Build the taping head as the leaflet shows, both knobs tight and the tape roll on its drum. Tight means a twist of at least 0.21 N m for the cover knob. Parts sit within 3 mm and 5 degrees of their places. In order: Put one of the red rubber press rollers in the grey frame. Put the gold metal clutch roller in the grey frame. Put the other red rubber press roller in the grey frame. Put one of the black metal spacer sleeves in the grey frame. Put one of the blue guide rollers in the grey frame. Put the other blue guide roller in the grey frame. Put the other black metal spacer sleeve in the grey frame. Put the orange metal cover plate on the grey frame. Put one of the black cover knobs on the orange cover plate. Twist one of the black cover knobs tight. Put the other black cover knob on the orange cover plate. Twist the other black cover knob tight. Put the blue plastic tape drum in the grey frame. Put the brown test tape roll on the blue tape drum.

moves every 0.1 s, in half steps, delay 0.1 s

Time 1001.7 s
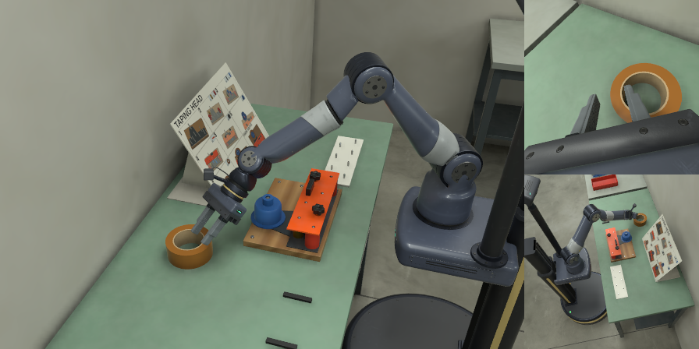C535 R461726505440569458443500582041e562634539

R503498502
hold
R502502501
R497512500
R493522500
R490530497
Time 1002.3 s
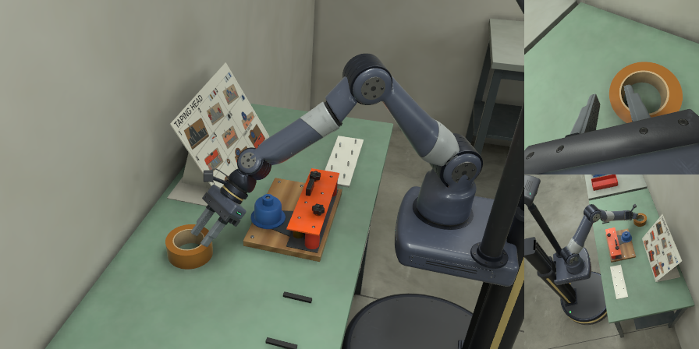C535 R460729505441569458442500582041e560635539

R491534496500498503500
R495530496
R500520500500500500500
R502508501
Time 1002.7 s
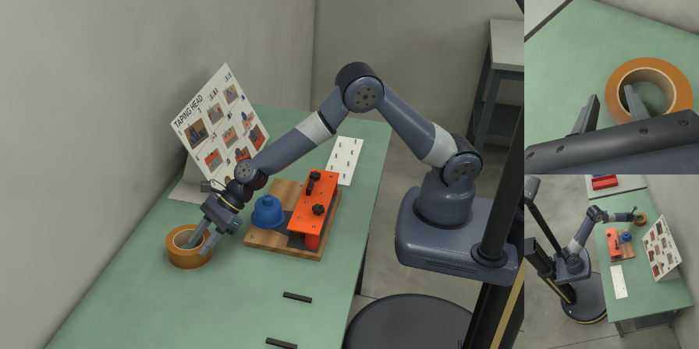C535 R458735504440568458442500581041e557640538

R502500501
R502498501500500500460
hold
hold
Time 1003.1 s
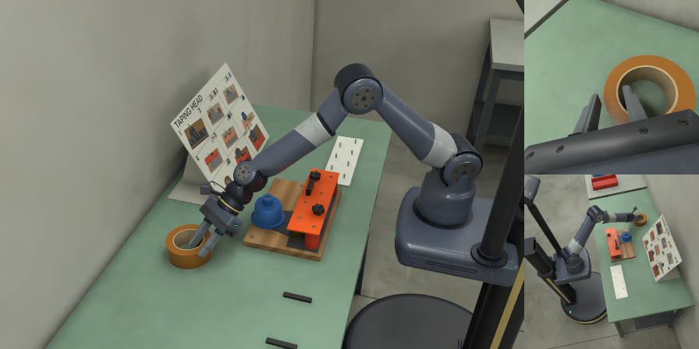C535 R458736504441569458442500581027e556640538

hold
hold
hold
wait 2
R503480502
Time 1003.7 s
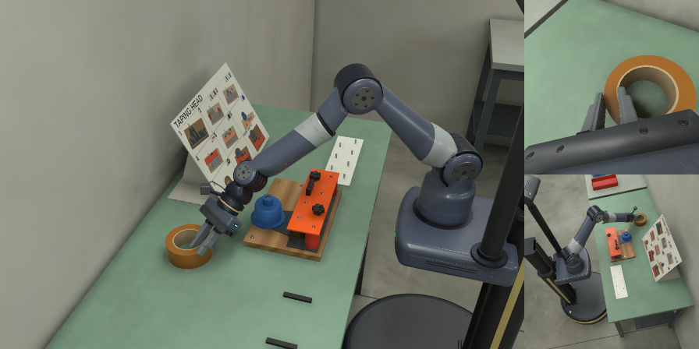C535 R458736504441568458442500581021e556640538

R503460502
R503428502
R508404503500500503500
R525398514500502503500
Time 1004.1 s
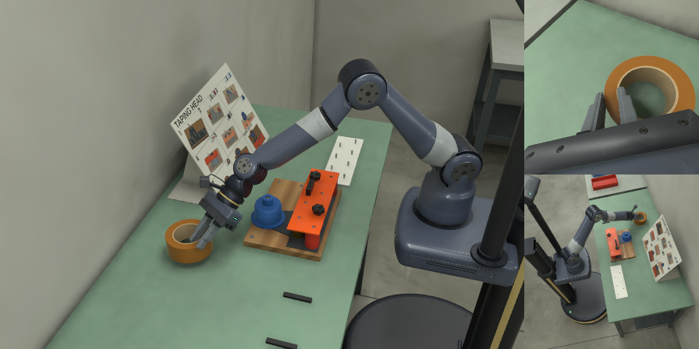C535 R458725504441569458442500581021e562633539

R546410525499504502500
R569438538500506500500
R588468547500508500500
R594488552500508500500
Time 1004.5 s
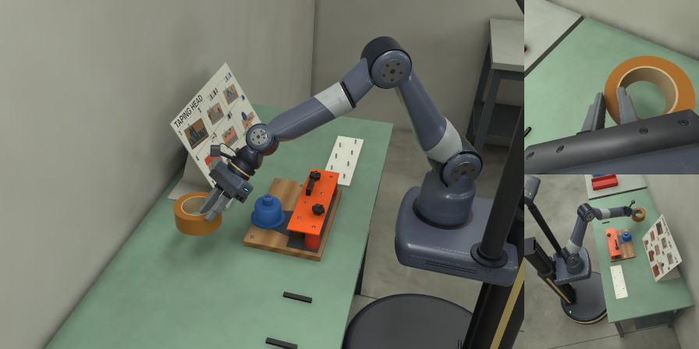C535 R470709510439568460445500584021e578621543

R597498554502508501500
R597500554502508501500
R599500555500508500500
R597500554500508500500
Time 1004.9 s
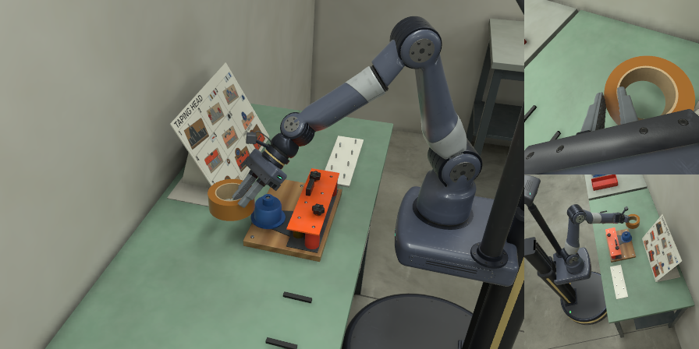C535 R490709522436568464451500587021e594613547

R591502549500508500500
R571502539
R546500525500504500500
R523500513
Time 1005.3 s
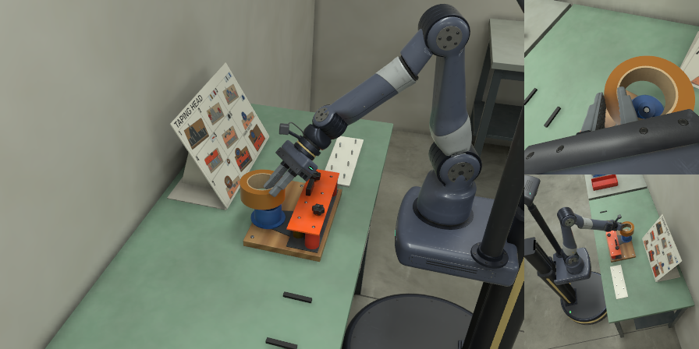C535 R507709531434568466455501589021e606609549

hold
hold
hold
R502498501502500501500
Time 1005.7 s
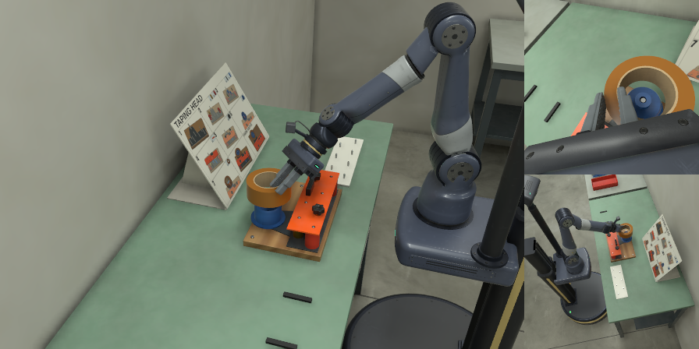C535 R509709531434568467456501590021e606609549

hold
R500506500503500502500
R499520502506500502500
R499530502507500500500
R499532502504500501500
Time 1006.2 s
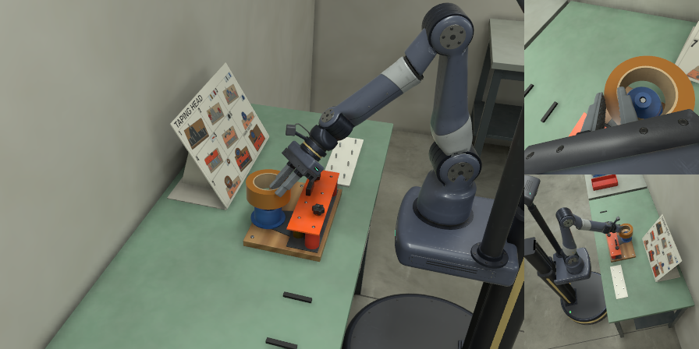C535 R508712531434568469456498590021e603610548

R502530501
R502526501502500501500
R502528501
R502536501
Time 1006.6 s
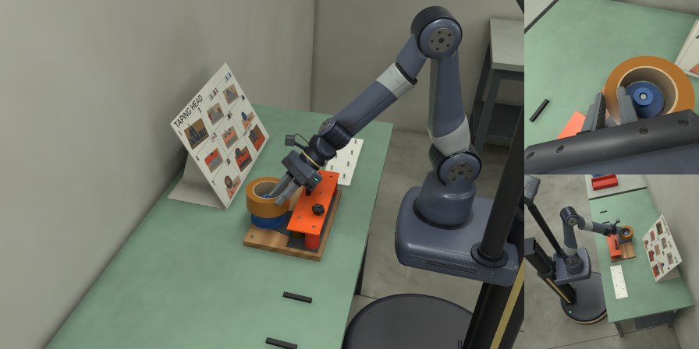C535 R508719531434568470456496589021e597611548

R502536501
R503528502
R503516502
hold
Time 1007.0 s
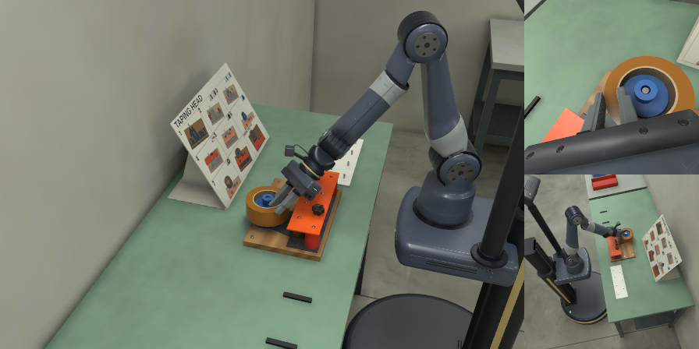C535 R508726531434568470456497589021e590614548

R502498501
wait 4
R500498500
hold
hold
hold
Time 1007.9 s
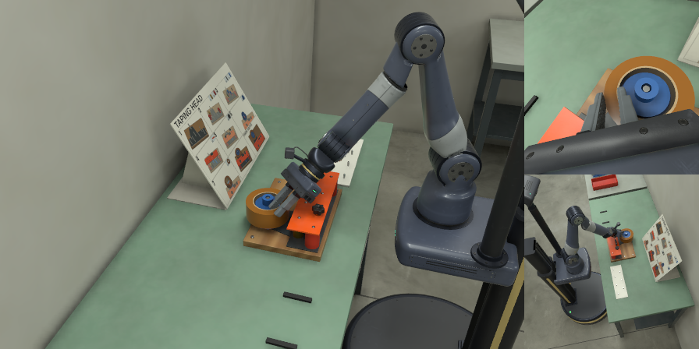C535 R508727531434568470456496590021e590614548

R502498501500500500510
hold
hold
hold
R500492500
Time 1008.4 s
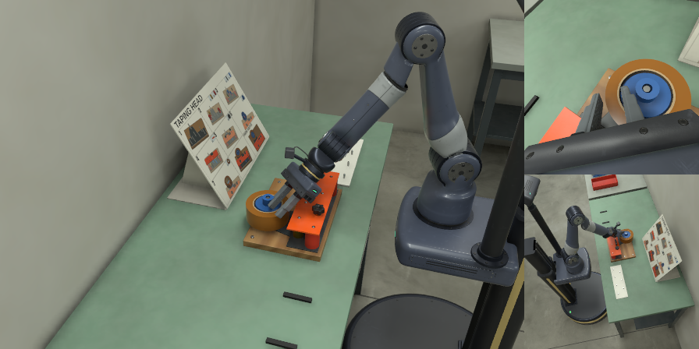C535 R508727531434568470456497590031e590614548

R500480500
R506458502
R514432505
R527418513500500500539
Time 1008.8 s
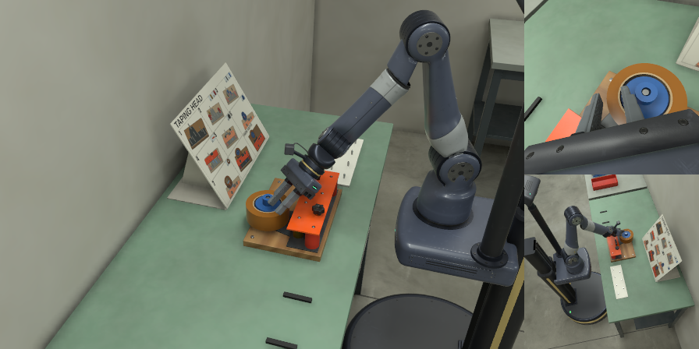C535 R508720531434568470455497589031e599611548

R546418522
R555426527
R558428526
R549446522
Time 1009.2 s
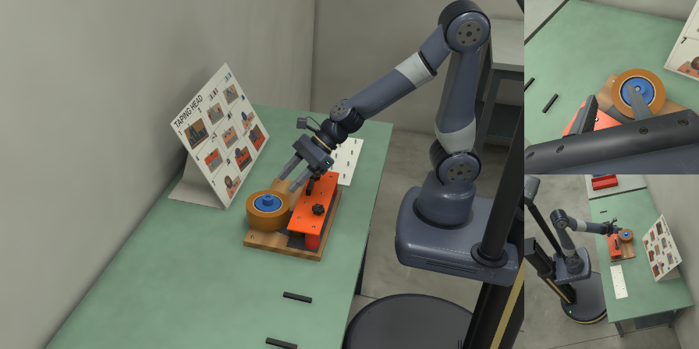C535 R518703536434568470456496590055e623607549

R535462517
R517480508
R506492502
R502498501
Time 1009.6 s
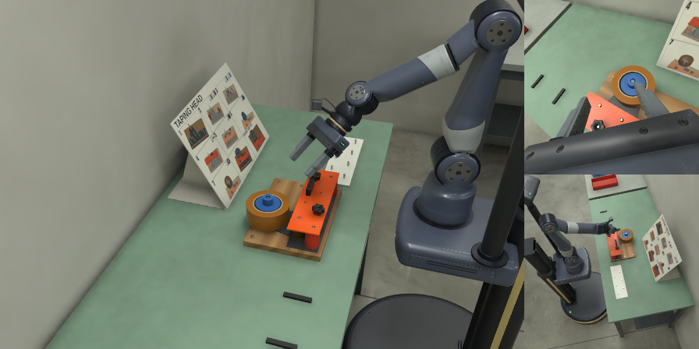C535 R524696538434569470456496590070e631607548

hold
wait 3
R499500502
hold
hold
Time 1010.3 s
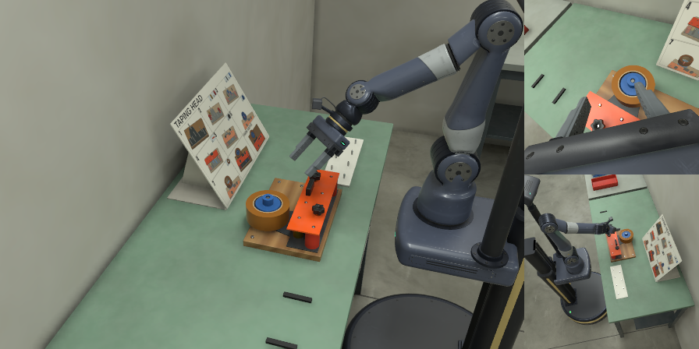C535 R524696539434569470456497590070e631607548

hold
hold
hold
hold
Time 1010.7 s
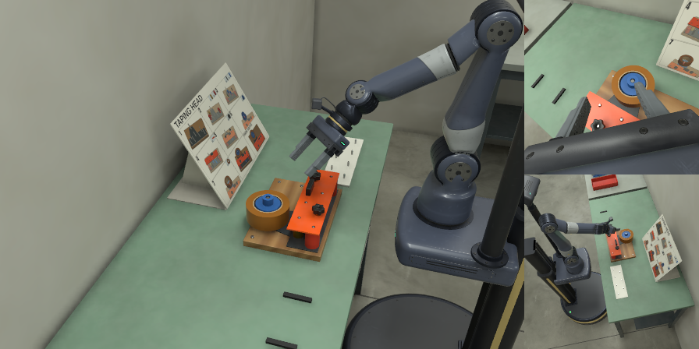C535 R524696539434569470456497590070e631607548

hold
hold
hold
hold
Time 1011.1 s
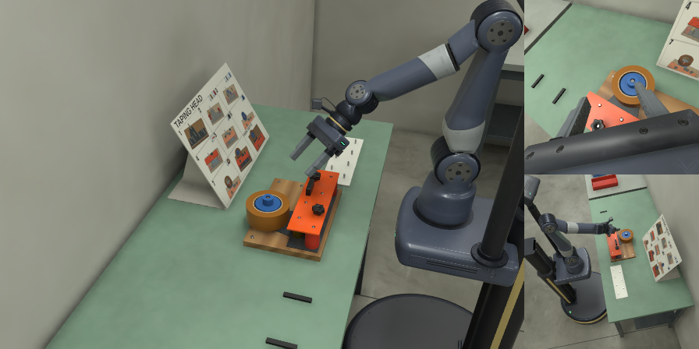C535 R524696539434569470456496590070e631607548

done
